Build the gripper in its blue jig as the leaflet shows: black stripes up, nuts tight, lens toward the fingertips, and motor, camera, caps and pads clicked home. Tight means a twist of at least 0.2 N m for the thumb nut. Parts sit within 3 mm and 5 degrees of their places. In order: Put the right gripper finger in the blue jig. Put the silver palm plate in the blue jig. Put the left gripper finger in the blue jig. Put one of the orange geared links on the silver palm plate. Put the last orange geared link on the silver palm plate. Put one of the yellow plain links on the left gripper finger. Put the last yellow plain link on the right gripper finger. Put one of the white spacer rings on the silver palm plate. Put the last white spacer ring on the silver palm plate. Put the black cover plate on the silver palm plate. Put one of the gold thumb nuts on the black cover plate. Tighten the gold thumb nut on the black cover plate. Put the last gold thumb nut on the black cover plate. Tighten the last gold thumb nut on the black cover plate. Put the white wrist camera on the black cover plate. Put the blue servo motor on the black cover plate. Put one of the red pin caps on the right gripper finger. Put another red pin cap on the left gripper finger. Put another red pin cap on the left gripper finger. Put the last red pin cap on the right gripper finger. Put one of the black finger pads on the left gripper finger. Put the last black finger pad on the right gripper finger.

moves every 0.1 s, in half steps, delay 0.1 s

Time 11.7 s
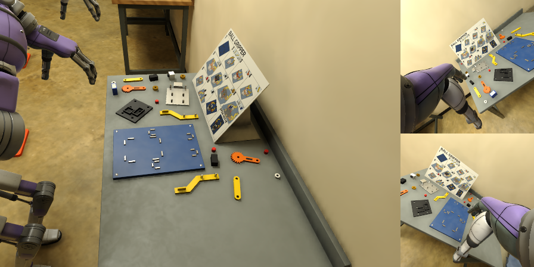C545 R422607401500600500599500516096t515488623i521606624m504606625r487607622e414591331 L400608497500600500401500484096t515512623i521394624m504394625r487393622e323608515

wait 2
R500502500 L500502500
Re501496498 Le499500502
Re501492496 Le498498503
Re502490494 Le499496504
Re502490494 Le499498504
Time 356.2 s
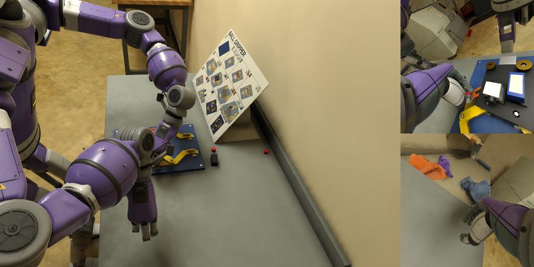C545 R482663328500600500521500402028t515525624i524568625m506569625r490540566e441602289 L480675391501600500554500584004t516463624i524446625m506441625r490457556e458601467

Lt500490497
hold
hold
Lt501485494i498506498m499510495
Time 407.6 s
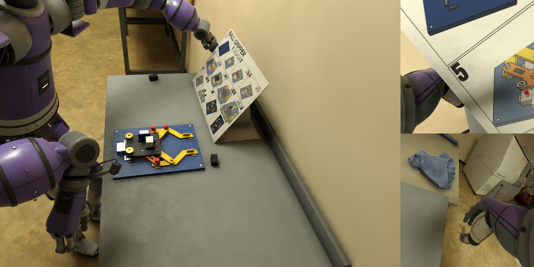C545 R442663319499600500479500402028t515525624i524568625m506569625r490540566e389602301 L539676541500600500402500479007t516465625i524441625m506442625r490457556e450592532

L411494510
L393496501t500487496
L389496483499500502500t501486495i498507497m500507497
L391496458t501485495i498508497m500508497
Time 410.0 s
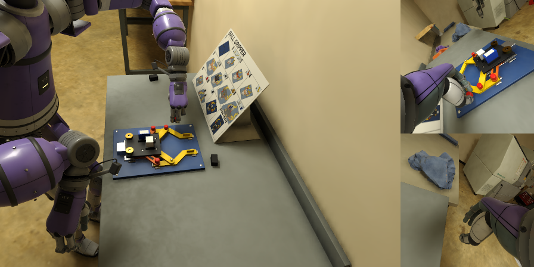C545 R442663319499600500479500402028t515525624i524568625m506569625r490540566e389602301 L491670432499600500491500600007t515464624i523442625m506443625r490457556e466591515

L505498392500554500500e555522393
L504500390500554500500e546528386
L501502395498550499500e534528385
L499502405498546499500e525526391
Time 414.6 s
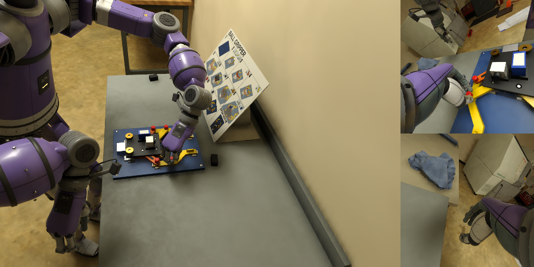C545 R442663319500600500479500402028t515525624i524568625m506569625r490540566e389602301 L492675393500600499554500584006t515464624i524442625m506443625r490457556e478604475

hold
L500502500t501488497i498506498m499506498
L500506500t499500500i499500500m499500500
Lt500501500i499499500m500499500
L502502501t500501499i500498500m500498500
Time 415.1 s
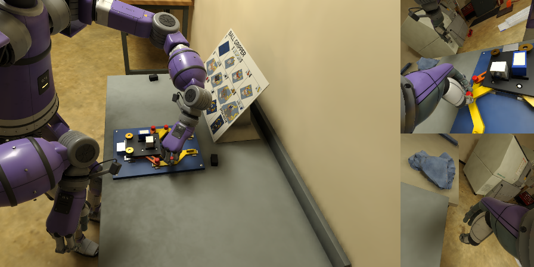C545 R442663319500600500479500402028t515525624i524568625m506569625r490540566e389602301 L492675393500600499554501584009t515466625i524441625m506443625r490457556e478604474

L502500501t500501499i500498500m500498500
Lt500502500i500497500m500497500
Lt500508500i500491500m500490500r500501504
Li500490500m501489500r500502506
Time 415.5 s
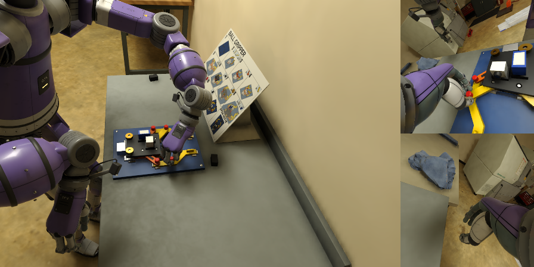C545 R442663319500600500479500402028t515525624i524568625m506569625r490540566e389602301 L492675393500600500554500584013t515468624i524438625m506440625r490457556e478604474

Li500495500m500494500r500503507
Lm500499500r500501505
L499496502m500501500r500500504
L499480504
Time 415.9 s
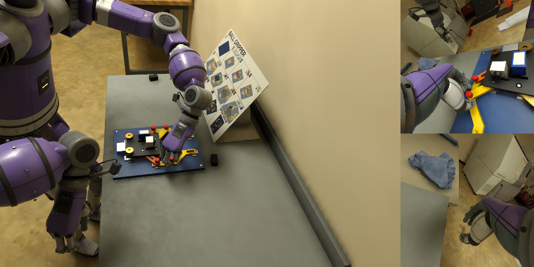C545 R442663319500600500479500402028t515525624i524568625m506569625r490540566e389602301 L492675393500600500554500584027t515474624i524432625m506432625r490460564e478604474

L500464514500496500500r500500502e506472523
L503468546500488500500e501470556
L506482581500482500500e491478588
L505492607499478502500e478482611
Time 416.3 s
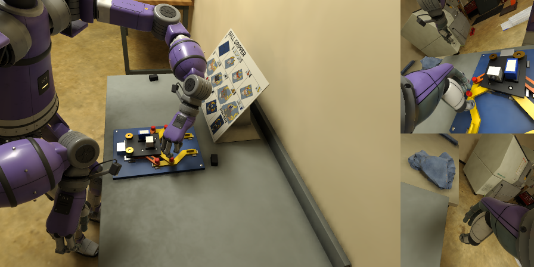C545 R442663319500600500479500402028t515525624i524568625m506569625r490540566e389602301 L493669403501600500548500588027t515475624i524432625m506432625r490460566e478598486

L501496624499474502500e466482622
L497500626500472500500e453484620
L494504624502472501500e442488611
L489504623501472503500e435486603
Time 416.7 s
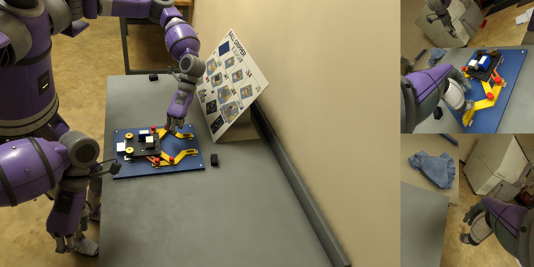C545 R442663319500600500479500402028t515525624i524568625m506569625r490540566e389602301 L492669430501600499528501596027t515475624i524432625m506432625r490460566e468595512

L486502628501472503500
L483500626500472500500
L478500625502472501500
L472502624502472501500
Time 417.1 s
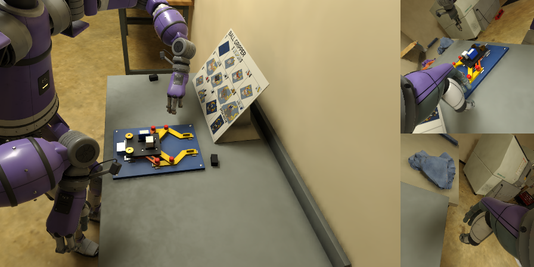C545 R442663319500600500479500402028t515525624i524568625m506569625r490540566e389602300 L488669458500600499506501600027t515475624i524432625m506432625r490460566e448592534

L466500622500474500500
L460502620500474500500
L458504616501472503500
L453504616501472503500
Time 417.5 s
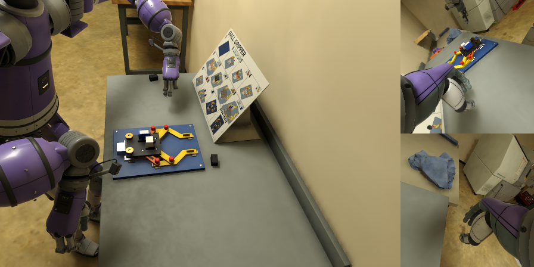C545 R442663319500600500479500402028t515525624i524568625m506569625r490540566e389602300 L481669482501600499488501599027t515475624i524432625m506432625r490460566e430589544

L446502616502472501500e387480525
L446502613502474501500
L448504612500472500500
L451506597502476501500
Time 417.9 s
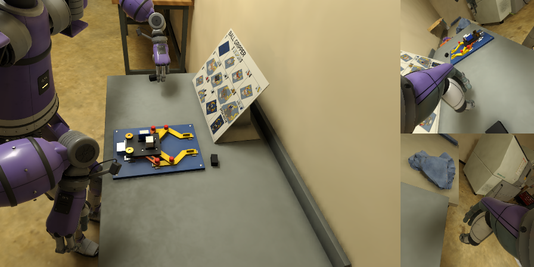C545 R442663319500600500479500402028t515525624i524568625m506569625r490540566e389602301 L469669507500600499468501595027t515475624i524432625m506432625r490460566e406585549

L460506577502482501500
L472512549499488502500
L486518524500494500500
L496514509502498501500
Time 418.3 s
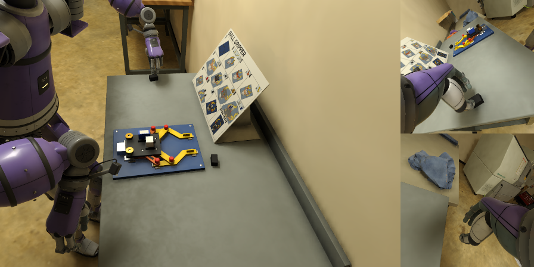C545 R442663319500600500479500402028t515525624i524568625m506569625r490540566e389602301 L461672521500600499456501590027t515475624i524432625m506432625r490460566e392583548

hold
hold
hold
hold
L502514497t500504500i500496500m500496500
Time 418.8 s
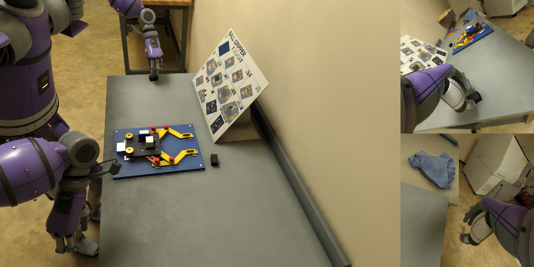C545 R442663319500600500479500402028t515525624i524568625m506569625r490540566e389602301 L461673522500600500455500590027t515475624i524432625m506432625r490460566e393584548

L505528496
L504530498
L501526498
L499520497
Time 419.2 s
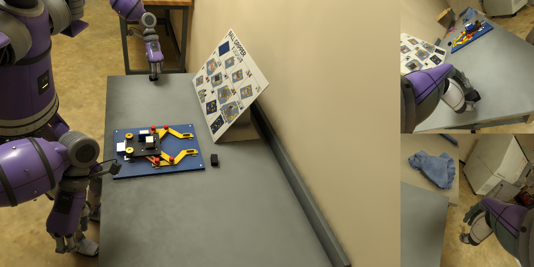C545 R442663319500600500479500402028t515525624i524568625m506569625r490540566e389602301 L461678521500600500456500590035t515478624i524428625m506428625r490460566e396585548

L501514498
L501508498
L498504499
hold
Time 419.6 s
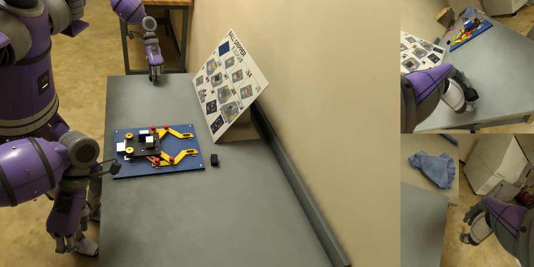C545 R442663319500600500479500402028t515525624i524568625m506569625r490540566e389602301 L462681521500600500456500590035t515478624i524428625m506428625r490460566e398586549

hold
hold
Lt500496501i500505500m500505500
hold
Lt500496500m500505500
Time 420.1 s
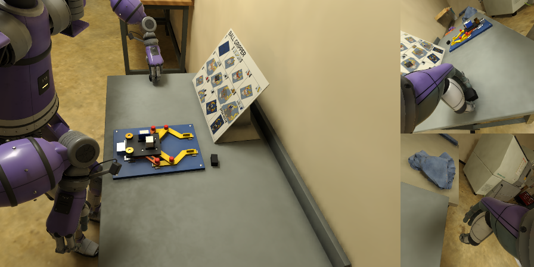C545 R442663319500600500479500402028t515525624i524568625m506569625r490540566e389602301 L461681521500600500456500590034t515478624i524429625m506429625r490460566e397586549

Lt500495500i500505500m500505500
Lt500495500m500505500
Li500505500m500505500
Lt500495500i500505500m500505500
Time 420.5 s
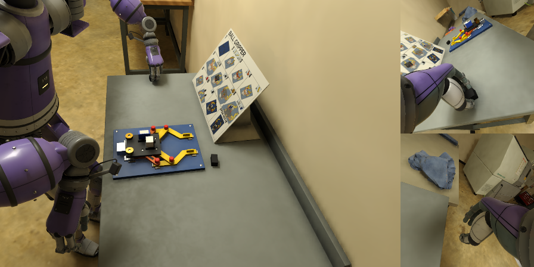C545 R442663319500600500479500402028t515525624i524568625m506569625r490540566e389602301 L461681521500600500456500590021t515472625i524435625m506436626r490460566e397586549

Lt500499500i499500500m500501500
Lt501488496i499504498m500505497r500500499
L500502500t502477492i498509497m499510495r500500497
Lt503471488i498514495m499514493
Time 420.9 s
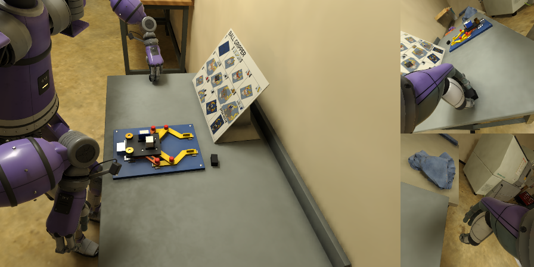C545 R442663319500600500479500402028t515525624i524568625m506569625r490540566e389602301 L461681521500600500456500590018t515470624i524437625m506438625r490460566e398586549

Lr500500497
Lr500500497
Lt502474490
Lr500500497
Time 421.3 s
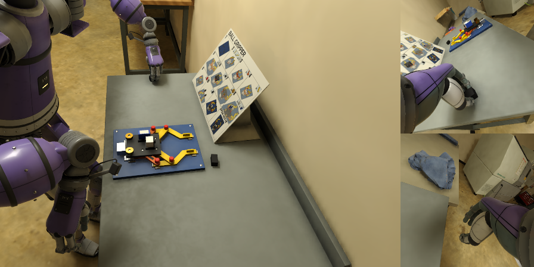C545 R442663319500600500479500402028t515525624i524568625m506569625r490540566e389602301 L461681521500600500456500590016t516469624i524437625m506438625r490459561e398586549

hold
Lr500499497
hold
hold
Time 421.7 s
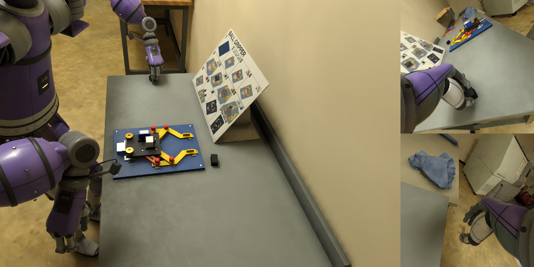C545 R442663319500600500479500402028t515525624i524568625m506569625r490540566e389602301 L461681521500600500456500590016t515469624i524437625m506438625r490459558e398586549

L500498500r500499498
L500494500
L500486500
L500480500
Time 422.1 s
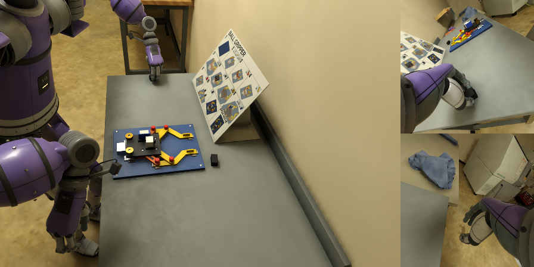C545 R442663319500600500479500402028t515525624i524568625m506569625r490540566e389602301 L461680521500600500456500590016t515469624i524437625m506438625r490458556e397586549

L500476500
L500474500
L499484502
hold
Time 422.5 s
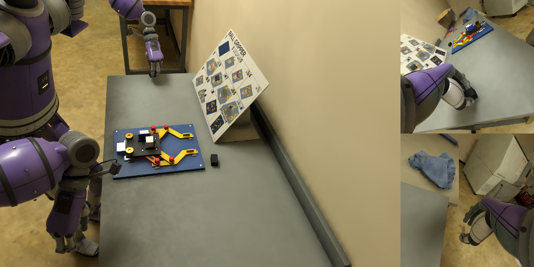C545 R442663319500600500479500402028t515525624i524568625m506569625r490540566e389602301 L461675521500600500455500590016t515469624i524437625m506438625r490458556e395584548

hold
L507494486500502500500
L513488470
L520488449500504500500
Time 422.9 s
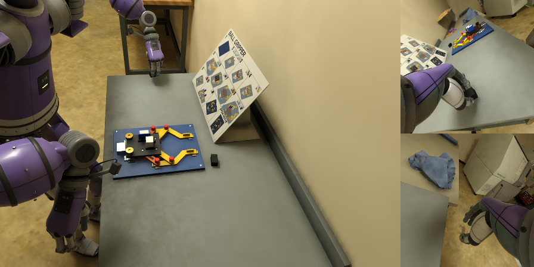C545 R442663319500600500479500402028t515525624i524568625m506569625r490540566e389602301 L462674519500600500456500590016t515469624i524437625m506438625r490458556e395584548

L528492430500506500500
L537492416498506499500
L543494411498508499500
L548496404500508500500
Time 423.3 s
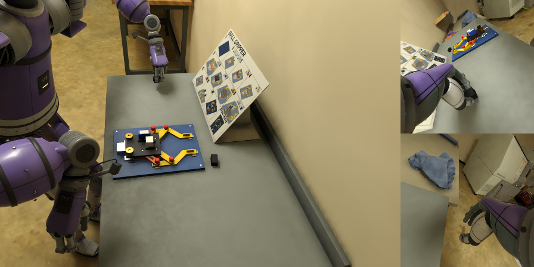C545 R442663319500600500479500402028t515525624i524568625m506569625r490540566e389602301 L470672501500600499461501592016t515469624i524437625m506438625r490458556e407584549

L549498403500508500500
L547496402498508499500
L543494401498508499500
L540494401499506497500
